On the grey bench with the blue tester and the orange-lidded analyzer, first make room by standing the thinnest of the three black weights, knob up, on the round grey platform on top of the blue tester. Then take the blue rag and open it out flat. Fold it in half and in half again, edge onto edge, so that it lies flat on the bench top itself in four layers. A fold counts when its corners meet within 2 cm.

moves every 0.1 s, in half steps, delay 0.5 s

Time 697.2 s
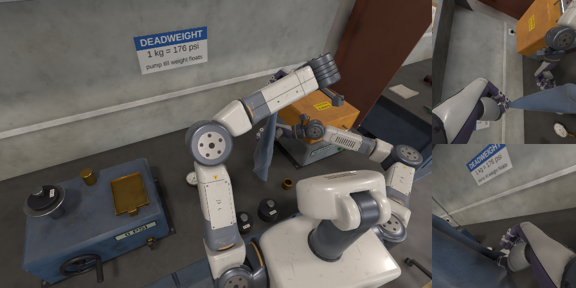C546 R547680429423547458453501588020t515530624i521564625m504565625r487565622l472567609e667667388 L545613411447582521464500407000t515451622i523447626m505455624r487453621l473451609e491595342

hold
hold
hold
hold
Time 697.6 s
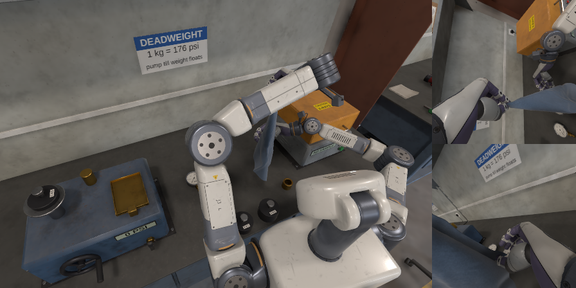C546 R546679429425547453447501585020t515530624i521564625m504565625r487565622l472567609e665669390 L545613411447582521464500407000t515451622i523447626m505455624r487453621l473451609e491595342

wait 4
R500500498t500505500i500496500m500495500r500494500l501494500
R501502496
R499502496t500505500i500496500m500495500r500494500
R499502496t500505500i500496500m500495500r500494499l500495500
R499502496t500505500i500496500m500495500r500494500l500495500
R501502496t500505500i500496500m500495500r500494500l500495500
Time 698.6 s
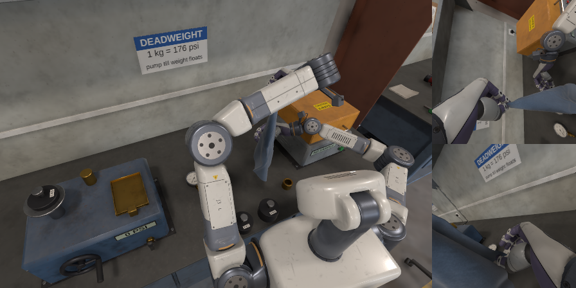C546 R546679429425547453447501585019t515530625i521564625m504565625r487565622l472567609e665669390 L545613411447582521464500407000t515451622i523447626m505455624r487453621l473451609e491595342

Rt500505500i500495500m500495500r500495500l500495500
Rt500505500i500495500m500495500r500494500l500495500
Rt499506500i500495500m500495500r500494500l500495500
Ri500494500m500495500l500495500
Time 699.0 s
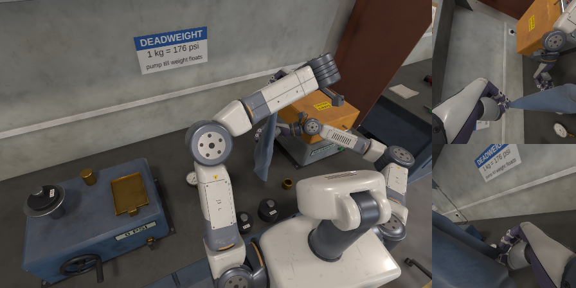C546 R546680428425547453447501585007t515536625i521559625m504558625r487557622l473559609e666669389 L545613411447582521464500407000t515451622i523447626m505455624r487453621l473451609e491595342

Rt500507499i500493499m500495500
Rt500504498m500497499
Rt502521493i498487496m500493497
Rt504537484i497481491m501489494
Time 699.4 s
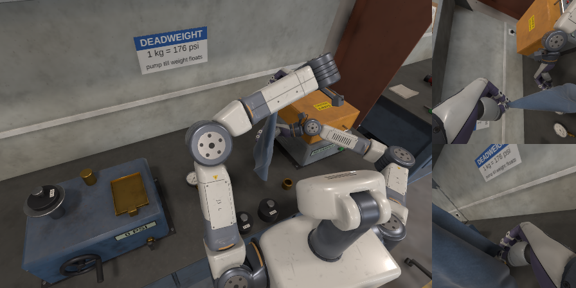C546 R546680428425547453447501585000t516540625i521555626m504552626r487550622l472553609e666669389 L545613411447582521464500407000t515451622i523447626m505455624r487453621l473451609e491595342

Rt506547476i496475488m502487493
hold
hold
hold
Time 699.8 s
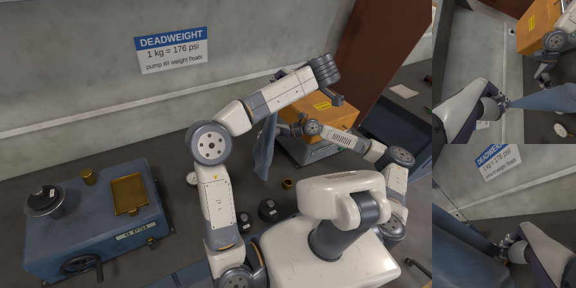C546 R546680428425547453447501585000t515539626i522552626m504549626r487547622l472549610e666669389 L545613411447582521464500407000t515451622i523447626m505455624r487453621l473451609e491595342

hold
hold
hold
hold
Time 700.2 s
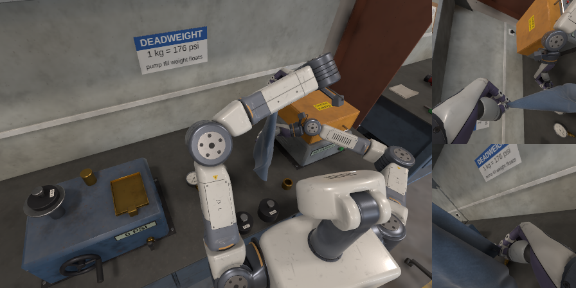C546 R546680428425547453447501585000t515544625i523554627m503546625r487547622l472549609e666669389 L545613411447582521464500407000t515451622i523447626m505455624r487453621l473451609e491595342

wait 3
R502498500502500498500
R516490503505502495500e509480494 L496504497502504500500
R531482506510504490500 L495510495504510501500
R553468510517506483500 L489516492504516501500
R569462513522508478500 L488520490506518501500
R578454516527510474500 L486522487506520501500e449510489
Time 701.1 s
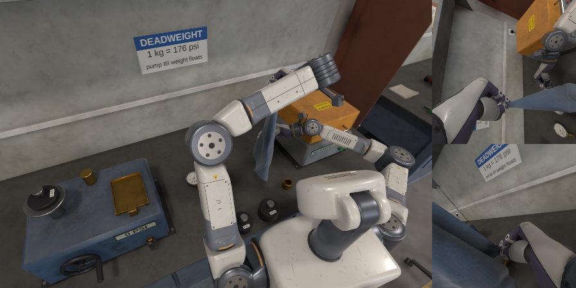C546 R546680428425547453447501585000t515544625i523554627m503546625r487547622l472549609e666669389 L545613411447582521464500407000t515451622i523447626m505455624r487453621l473451609e491595342

R578456516527510474500 L488522488506522499500e450512487
R577456514525510474500 L488522488506522499500
R577458512525510474500 L488524490506522501500
R570466509525510474500e527472466 L487536492506522501500
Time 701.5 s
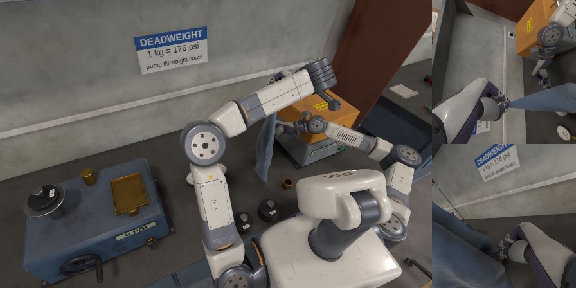C546 R553676430428557459449498586000t515544625i523554627m503546625r487547622l472549609e671663385 L544615410448581526457502410000t515451622i523447626m505455624r487453621l473451609e484596342

R558476505523510472500 L487548492504522499500
R547484500521512471500 L490564490505522497500
R537488497520514471500 L490574490505522497500
R533492496518514471500 L491580492505522497500
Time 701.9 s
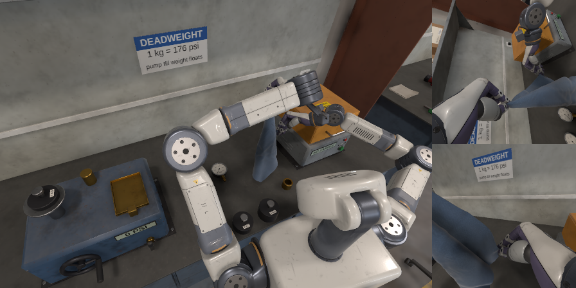C546 R569668433437574476455490589000t515544625i522553627m503546625r487547622l472549609e678657378 L542620408453580538444506417000t515451622i523447626m505455624r487453621l473451609e474599340

R533492496520514471500 L491580492505522497500e447544500
R536494494520514471500 L491580492505522497500e449544499
R536494492520512471500 L492580490505522495500e451548501
R534494492520512471500 L492580490505522495500e453554504
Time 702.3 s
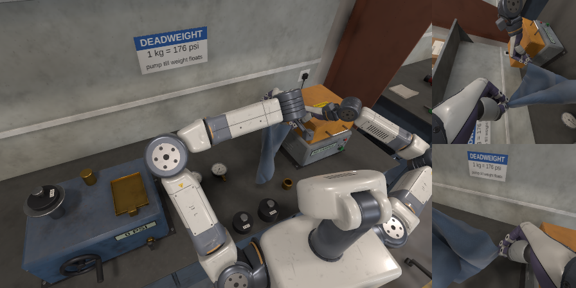C546 R581664435452587494459484590000t515544625i523554627m503546625r487547622l472549609e681653373 L540630407460578548432510427000t515451622i523448626m505455624r487453621l473451609e463606340

R532496494518512471500 L491580492505522497500e455556502
R527498495515512476500 L493566495504520499500e465548502
R521498498511508482500m502492495 L494548497502514498500
R513498498 L498526498500508498500
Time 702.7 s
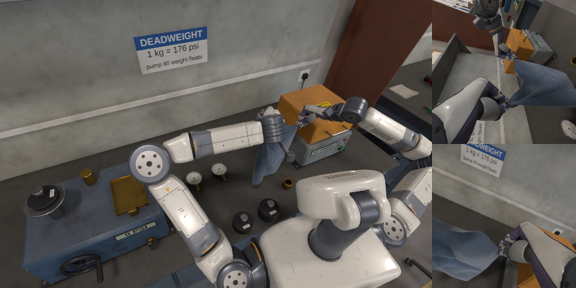C546 R589663434470595510465480591000t516545625i523554627m503546625r487547622l472549609e682650371 L538646405469577556422514439000t514451622i523448626m505455624r487453621l473451609e453615341

R504500499503502496500
hold
R500500500
hold
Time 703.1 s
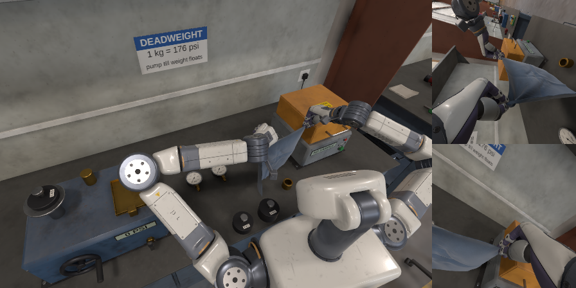C546 R596662434490597523468475591000t515547625i523555627m503544624r487547622l472549609e683648370 L537661404480575563414517451000t514451622i523448626m505455624r487453621l473451609e446624341

hold
R500500500
hold
hold
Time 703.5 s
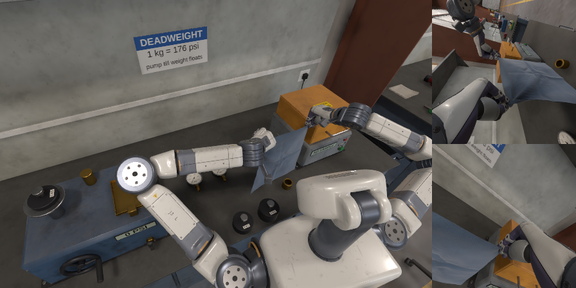C546 R597662433492597524468474591000t515548624i523555627m505544624r487547622l472549609e683648370 L537662404481576563414518452000t514451622i523448626m505455624r487453621l473451609e445626341

hold
hold
hold
hold
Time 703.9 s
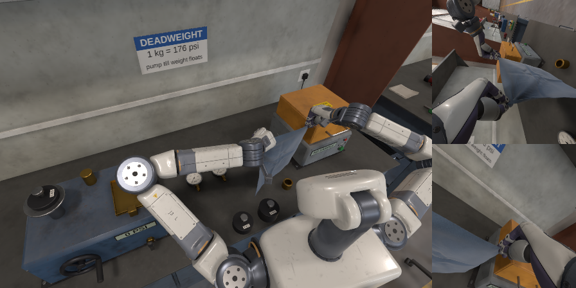C546 R597662433492597524468474591000t515548624i523555627m505544624r487547622l472549609e683648370 L537662404481576563414518452000t514451622i523448626m505455624r487453621l473451609e445625341

hold
hold
hold
hold
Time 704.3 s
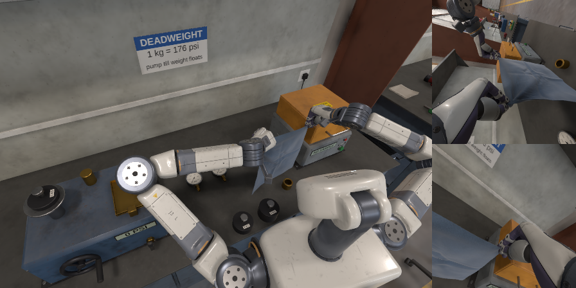C546 R597662433492597524468474591000t515548624i523555627m505544624r487547622l472549609e683648370 L537662404481576563414518452000t514451622i523448626m505455624r487453621l473451609e445625341

hold
hold
hold
hold
